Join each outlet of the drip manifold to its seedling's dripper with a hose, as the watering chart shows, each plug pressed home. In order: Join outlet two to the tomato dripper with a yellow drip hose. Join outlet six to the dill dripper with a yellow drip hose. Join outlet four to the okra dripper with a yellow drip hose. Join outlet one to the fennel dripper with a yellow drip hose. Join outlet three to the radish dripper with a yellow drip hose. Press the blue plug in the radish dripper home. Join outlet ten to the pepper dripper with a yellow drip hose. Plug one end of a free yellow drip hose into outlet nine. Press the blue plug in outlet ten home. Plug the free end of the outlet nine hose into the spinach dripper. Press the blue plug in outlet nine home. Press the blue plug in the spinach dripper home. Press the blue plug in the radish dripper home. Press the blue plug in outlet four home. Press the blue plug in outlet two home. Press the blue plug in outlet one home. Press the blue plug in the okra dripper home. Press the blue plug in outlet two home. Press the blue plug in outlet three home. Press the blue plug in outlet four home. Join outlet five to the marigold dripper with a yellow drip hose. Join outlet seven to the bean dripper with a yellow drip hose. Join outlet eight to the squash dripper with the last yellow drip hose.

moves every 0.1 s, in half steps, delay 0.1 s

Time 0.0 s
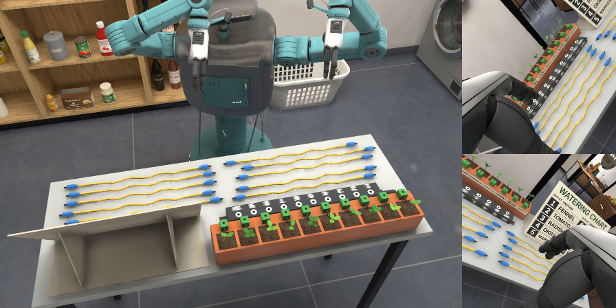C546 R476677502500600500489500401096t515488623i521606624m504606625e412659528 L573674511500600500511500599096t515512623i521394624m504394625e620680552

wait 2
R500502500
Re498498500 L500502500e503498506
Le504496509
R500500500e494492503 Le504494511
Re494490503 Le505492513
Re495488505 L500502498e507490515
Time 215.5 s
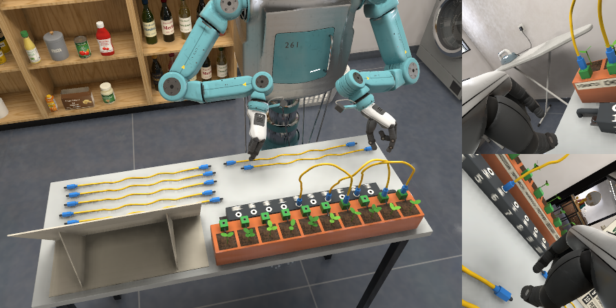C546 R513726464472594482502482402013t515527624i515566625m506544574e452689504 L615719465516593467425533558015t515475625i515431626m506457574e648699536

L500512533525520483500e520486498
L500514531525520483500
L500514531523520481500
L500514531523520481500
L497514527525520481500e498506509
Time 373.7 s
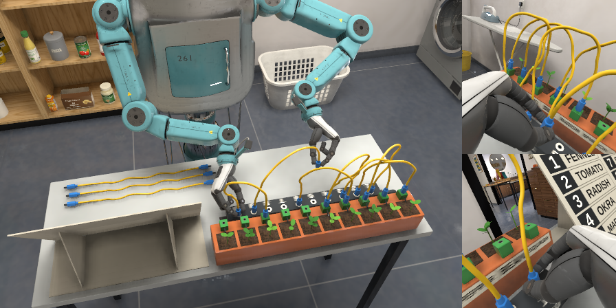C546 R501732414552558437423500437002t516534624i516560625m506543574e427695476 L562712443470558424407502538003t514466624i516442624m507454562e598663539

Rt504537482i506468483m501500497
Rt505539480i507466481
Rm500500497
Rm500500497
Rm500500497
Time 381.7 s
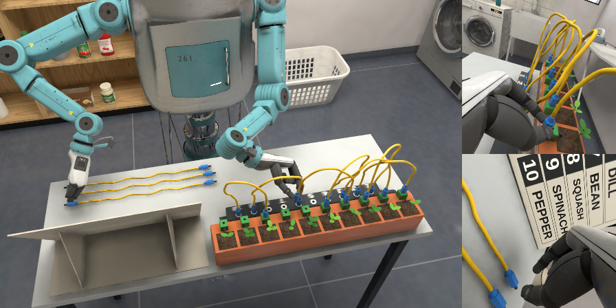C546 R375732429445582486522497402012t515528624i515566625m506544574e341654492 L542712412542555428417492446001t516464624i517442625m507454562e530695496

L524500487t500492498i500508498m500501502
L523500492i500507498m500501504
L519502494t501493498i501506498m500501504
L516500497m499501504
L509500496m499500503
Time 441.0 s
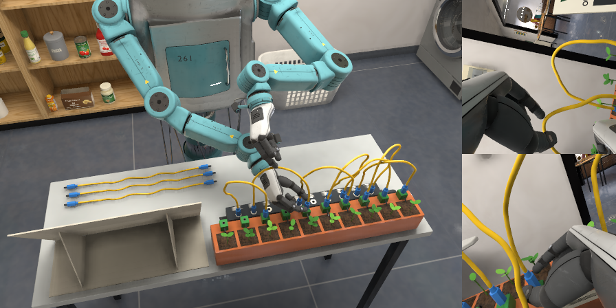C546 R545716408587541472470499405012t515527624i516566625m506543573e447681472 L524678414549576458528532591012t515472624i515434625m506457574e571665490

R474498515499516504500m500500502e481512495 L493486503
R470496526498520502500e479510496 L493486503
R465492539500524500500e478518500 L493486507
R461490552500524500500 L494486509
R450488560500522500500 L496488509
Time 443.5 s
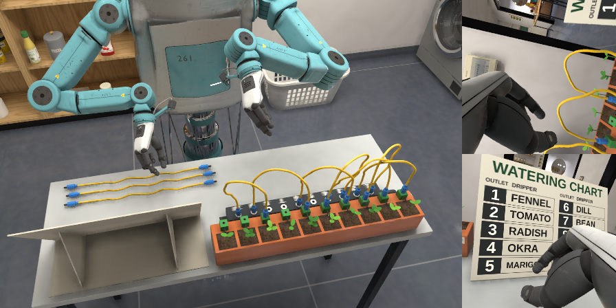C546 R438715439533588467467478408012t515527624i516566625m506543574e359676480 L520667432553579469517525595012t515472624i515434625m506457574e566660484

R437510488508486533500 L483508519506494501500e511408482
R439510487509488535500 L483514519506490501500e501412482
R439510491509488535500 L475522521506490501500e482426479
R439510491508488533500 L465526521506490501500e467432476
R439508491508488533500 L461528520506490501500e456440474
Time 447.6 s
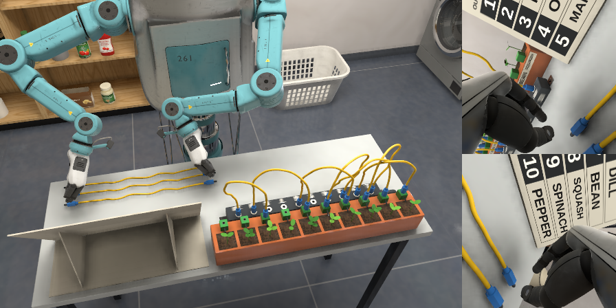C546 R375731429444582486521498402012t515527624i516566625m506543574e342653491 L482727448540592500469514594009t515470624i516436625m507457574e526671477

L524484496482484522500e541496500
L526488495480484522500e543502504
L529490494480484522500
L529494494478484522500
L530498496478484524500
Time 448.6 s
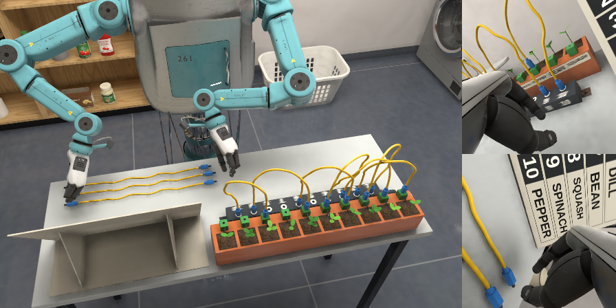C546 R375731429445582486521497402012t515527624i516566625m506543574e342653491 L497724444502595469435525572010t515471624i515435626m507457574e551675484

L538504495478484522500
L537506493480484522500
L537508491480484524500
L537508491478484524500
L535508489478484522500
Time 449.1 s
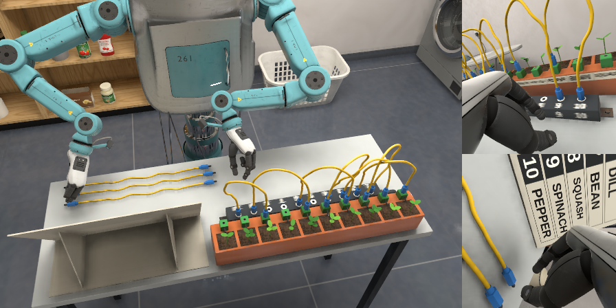C546 R375731429444582486521497402012t515527624i516566625m506543574e342653491 L506725442488587452421521558010t515471624i515435626m507457574e562678492

L530508484478484522500
L525510481478484524500e515528538
L520512478478484524500e508536543
L518512476480484522500e499536539
L513514471481486520500e492534532
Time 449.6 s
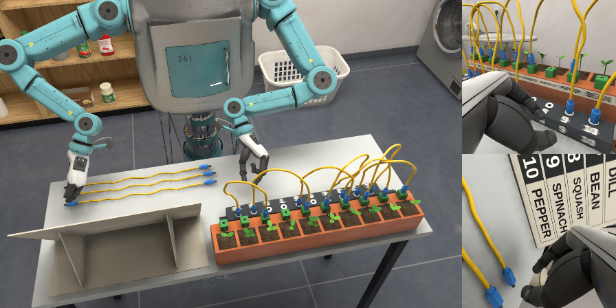C546 R375731429444582486521497402012t515527624i516566625m506543574e342653491 L512727436479572434410512542010t515471624i515435626m507457574e566686502

L510518466481486520500e485534527
L507520462483488517500e480532522
L507522460486490515500e477528519
L504518458492494510500e476524513
L503512461495498505500e477518506
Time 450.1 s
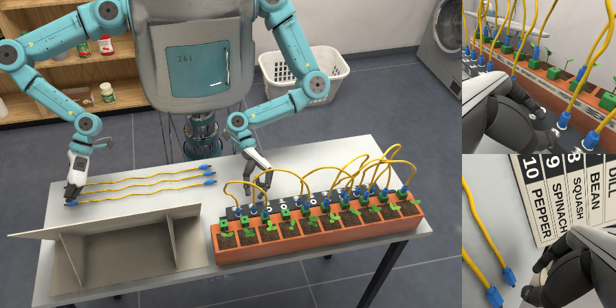C546 R375731429444582486521497402012t515527624i516566625m506543574e342653491 L514732425477559422405502530010t515471624i515435626m507457574e561693507

L496506468e478514500
L493504475e477510496
L490502481e479508498
L493500487e484508499
hold
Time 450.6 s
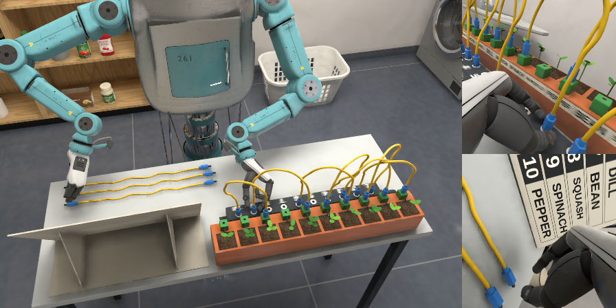C546 R375731429444582486521497402012t515527624i516566625m506543574e342653491 L513733418476557421405501530010t515471624i515435626m507457574e555696507

L500500498
hold
hold
L502500498t500496500i500504500
L503500495t500495500i501505500e495506505
Lt500495500i501506500
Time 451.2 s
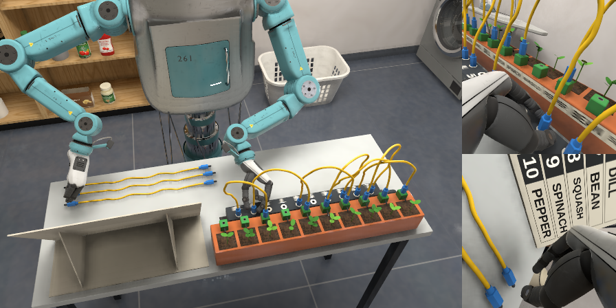C546 R375731429444582486521497402012t515527624i516566625m506543574e342653491 L513733417476557421405501530005t515468624i516438626m507457574e555697508

Lt500495500i501506500
Lt500496500i500501500
Lt501487496i502515495m500500499
Lt503474488i505528486m500500497
Lt505464480i508538478
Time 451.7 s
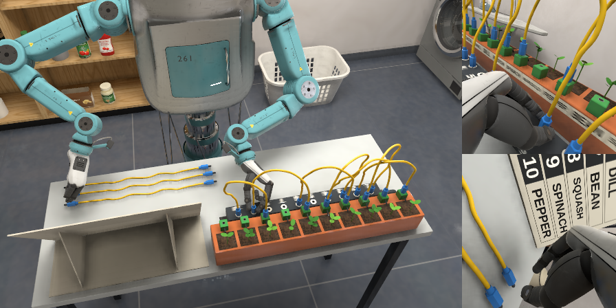C546 R375731429444582486521497402012t515527624i516566625m506543574e342653491 L513733417476557421405501530001t515465624i516441625m507457572e555697508

L498506500m500500497
L498510500t505464481m500500497
L500516502m500500497
L500518502i508537479m500500497
hold
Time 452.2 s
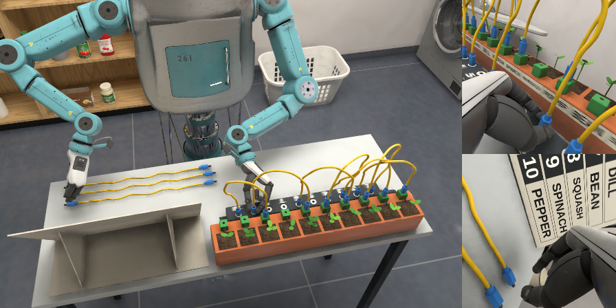C546 R375731429444582486521497402012t515527624i516566625m506543574e342653491 L513734417476556421405502530001t516464624i516441625m507456569e554697508

Lm500500497
L498514500
L498516500
Lm500500497
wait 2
L500502498500500500500t503465482m500499499
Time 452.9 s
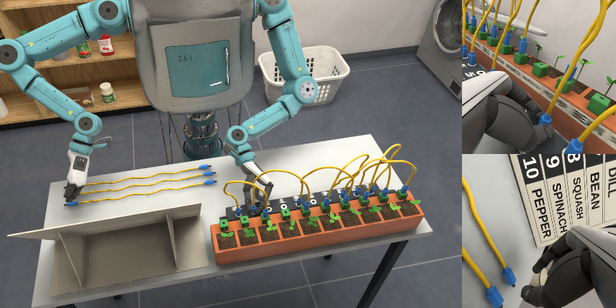C546 R375731429444582486521497402012t515527624i516566625m506543574e342653491 L513734417476556421405502530000t517464623i516441625m507456564e554698508

hold
hold
hold
L500500500
hold
hold
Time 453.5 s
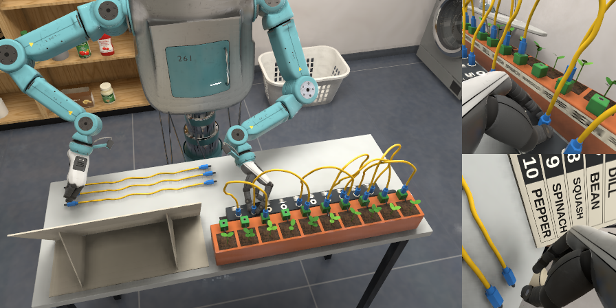C546 R375731429444582486521497402012t515527624i516566625m506543574e342653491 L513733417476556421405502530001t515464623i516441626m507455563e554698508

hold
Lt503475489i505528487
Lt501492498i502509498
Lt500501500i500499500
Lt500501500i499499500
Lt500502499i499499499
Li500498499
Lt500505500i500496499m500500502
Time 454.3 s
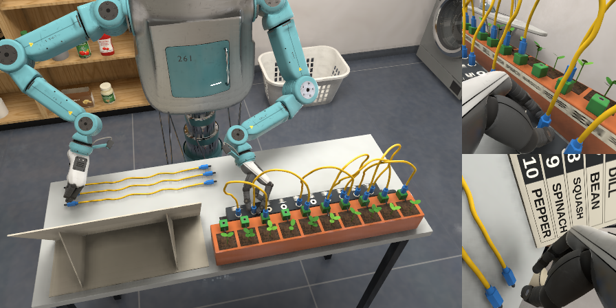C546 R375731429444582486521497402012t515527624i516566625m506543574e342653491 L513733416476556421405502530006t515467623i516437625m507455563e554698508

Lt500505501i500495500
Li499498500m500501507
Lm500501504
L500502502m500502505
L502506510502500500500m499501504
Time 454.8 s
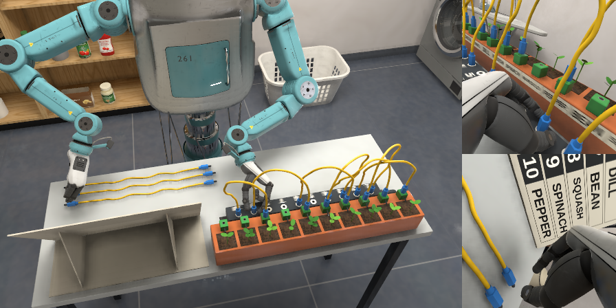C546 R375731429444582486521497402012t515527624i516566625m506543574e342653491 L513734417476556421405502530011t515472624i515434625m507457569e554698508

L504510522506498499500e502512520
L509502529506498499500e504516530
L513494534504498499500m500499502
L515486538502496500500t499497499i500503499
L518480541500492500500t500493499i501507499m500499499
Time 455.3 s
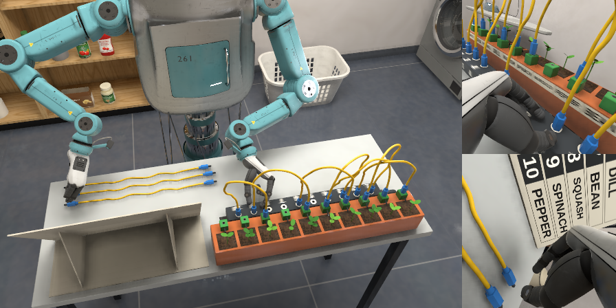C546 R375731429444582486521497402012t515527624i516566625m506543574e342653491 L516733424478559422404501528011t515471624i515435625m506457573e557700515

L526474542500486500500t500491498i501509498m500500497
L536470538500482500500t500500501i500499500m500500501
L548470528500482498500t499505501i499495501
L561474519502484498500
L568474518504484499500
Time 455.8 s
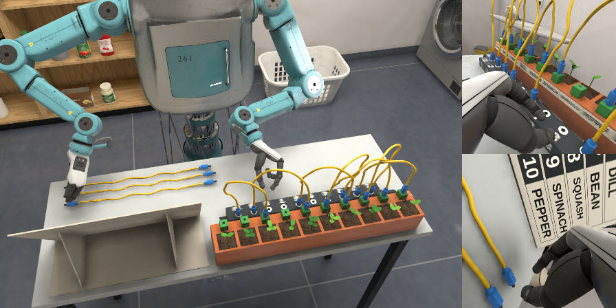C546 R375731429444582486521497402012t515527624i516566625m506543574e342653491 L528725433490559420401502514008t515470624i515436625m506457574e562700521

L573474519506484499500t500502500e529492527
L577476518506488499500m500500501e536486530
L578476514506492499500e548474526
L579478495506496499500e547468513
L572480472506500499500e538468499
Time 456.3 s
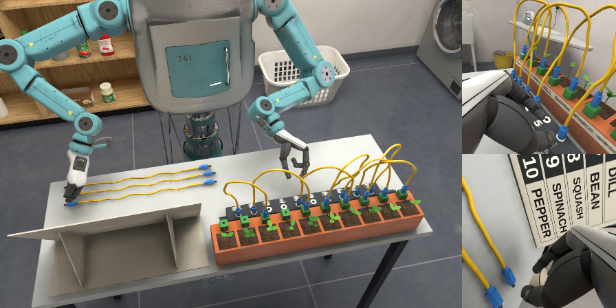C546 R375731429444582486521497402012t515527624i516566625m506543574e342653491 L551719435497564423400502505011t515472624i515435625m506457575e573694527

L552488450508508499500e527472483
L531494437508516499500
L514498442506526499500
L503498453504532499500
L497498464502532500500
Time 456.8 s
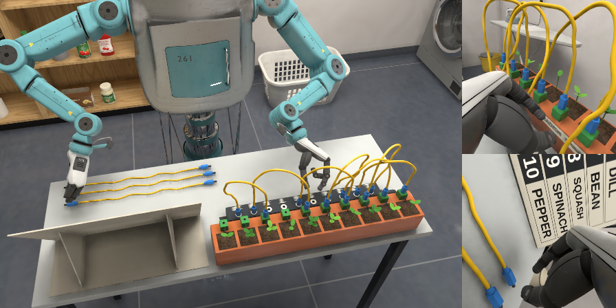C546 R375731429444582486521497402012t515527624i516566625m506543574e342653491 L556718422485568428403503522011t515472624i515435625m506457575e579688522

L492500469500530500500
L489502474500528500500
L487502474500524502500
L485502472500520502500
L484502470500518500500e501490482
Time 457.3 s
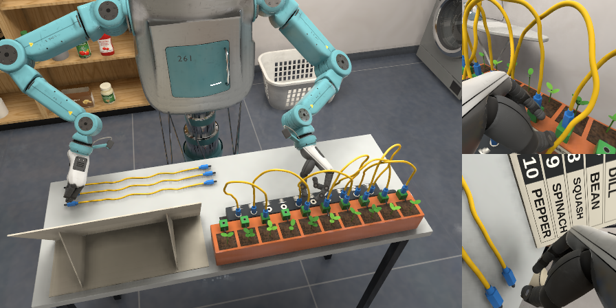C546 R375731429444582486521497402012t515527624i516566625m506543574e342653491 L552718414467568435411502546011t515472624i515435625m506457575e581684521

L485504472500512500500e496494478
L487502474498508500500e492498481
L488502480t501500500
L493500485500502500500
L499500492m500499500
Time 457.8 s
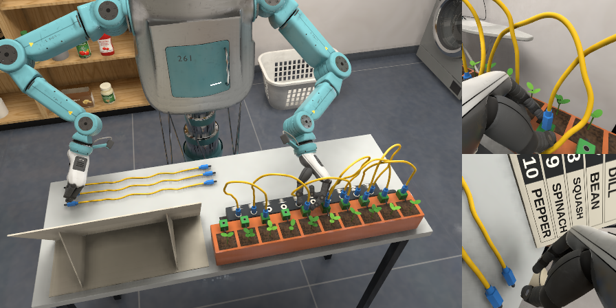C546 R375731429444582486521497402012t515527624i516566625m506543574e342653491 L549718409464568437414502551010t515472624i515435625m506457574e579684516

Lt501500501
hold
hold
Lm499499501
hold
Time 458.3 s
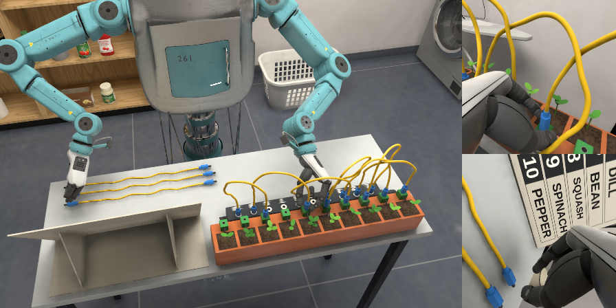C546 R375731429444582486521497402012t515527624i516566625m506543574e342653491 L549718408464568436414502551011t515472625i515435625m506457574e579684516

hold
hold
L500496500t500500499
L500490500
L500488500
L500492500t500501500m501500500
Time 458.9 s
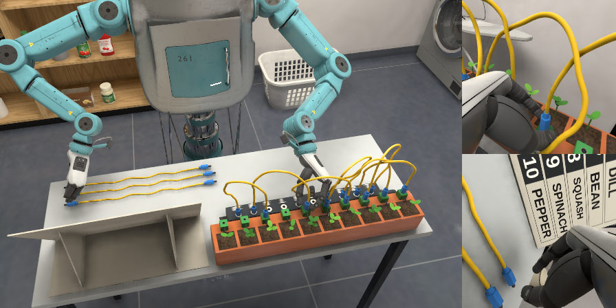C546 R375731429444582486521497402012t515527624i516566625m506543574e342653491 L549717409464568436414502551011t515471624i515435625m506456575e580683516

L498496500
Lm500501500
hold
L500500500
Lt500498500i500502500
Lt500496500i501504500
Lt500496500i501504500
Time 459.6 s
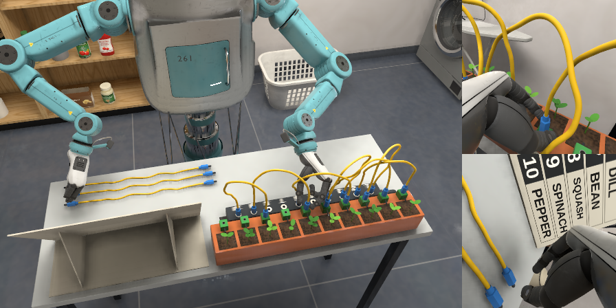C546 R375731429444582486521497402012t515527624i516566625m506543574e342653491 L549716409464568437414502551007t515469624i515437625m506457575e580683516

Lt500496500i500499500
Lt500496500i500499500
hold
Lt500496500
Lt500496500
Lt501487496i502514496m500500498
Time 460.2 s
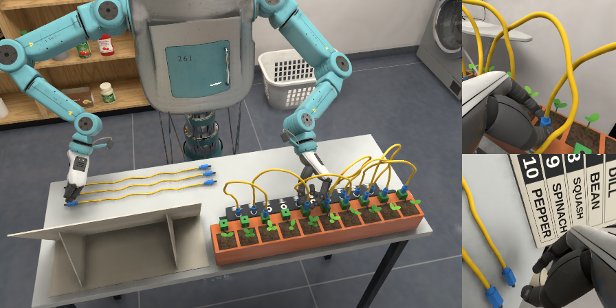C546 R375731429444582486521497402012t515527624i516566625m506543574e342653491 L549716409464568437414502551003t515464625i516436626m506457575e580683516

Lt503474488i505528488m500500497
Lt505464480i507538480m500500497
Lm500500497
Lm500500497
Lm500500497
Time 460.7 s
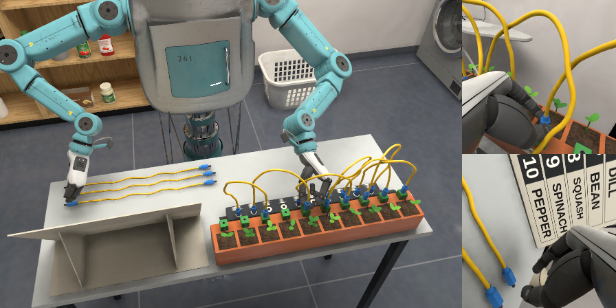C546 R375731429444582486521497402012t515527624i516566625m506543574e342653491 L549716409464568437414502551000t516462624i516439625m506457570e580683516

Lt504465481m500500497
hold
L500502500m500500497
L500506500
L500510500m500500497
L500512500
Lm500499498
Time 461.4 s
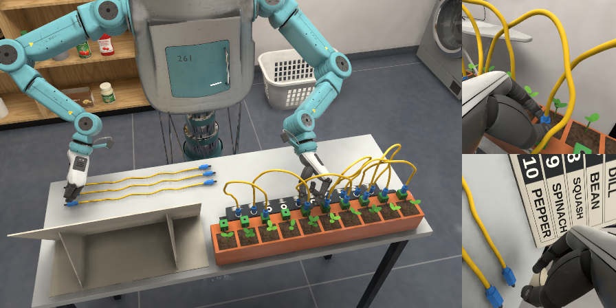C546 R375731429444582486521497402012t515527624i516566625m506543574e342653491 L549716408464568436414502551000t516462624i516439625m506456565e580683516

hold
hold
L500514500
L500518500
L500518500
hold
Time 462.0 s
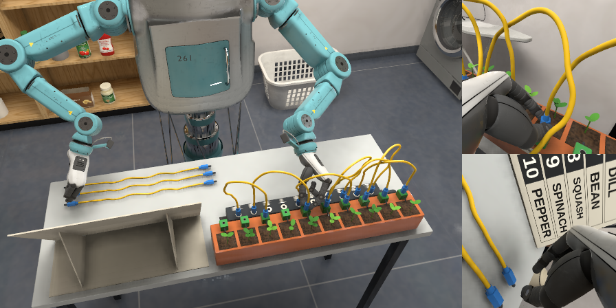C546 R375731429445582486521497402012t515527624i516566625m506543574e342653491 L549717408464567436414502551000t516462624i516439625m506455564e579684516

hold
L500506502t503468483i506534483
L500498502t501483492i503520492m500501503
L500496502t499503499i500503499m500501507
L502498502t499509501i499496500m500501505
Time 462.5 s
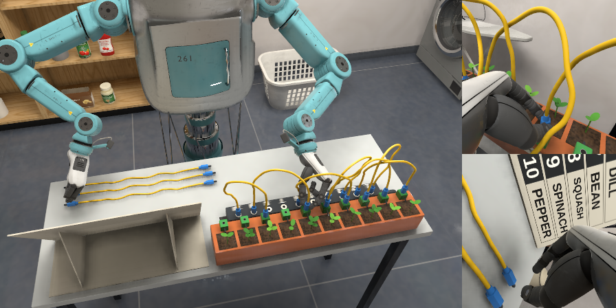C546 R375731429444582486521498402012t515527624i516566625m506543574e342653491 L549717409464568437414502551001t515464623i515438625m506457567e580683516

L506498509t500510501m500500503
L509496517498498500500t500509501i500496500m500500502
L514496522498494500500t500504500i500498500m500500502
L517496525498492500500t499500500m500500502
L517498527496486501500t500498500i500501500m500500502
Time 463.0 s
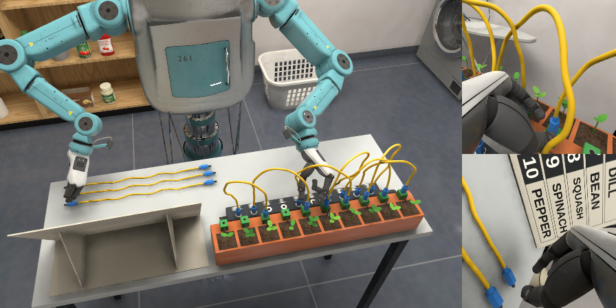C546 R375731429444582486521497402012t515527624i516566625m506543574e342653491 L552715414467567434412503547012t515473624i515434625m506457571e582683520

L517500525496482501500m500500502e503504516
L512500522498478500500m500500502
L510498519498474500500m500500502
L507500515498470502500
L508500513496468501500
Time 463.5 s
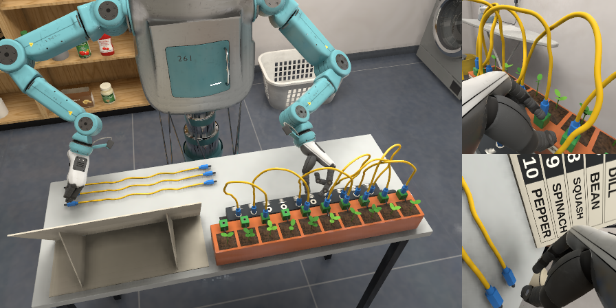C546 R375731429444582486521497402012t515527624i516566625m506543574e342653491 L556715418480565427404502528010t515471624i515435625m507457574e580687522

L510500508496468501500
L513502504498468500500
L514502499498468498500e473514475
L515502495496470499500
L515502491496474501500
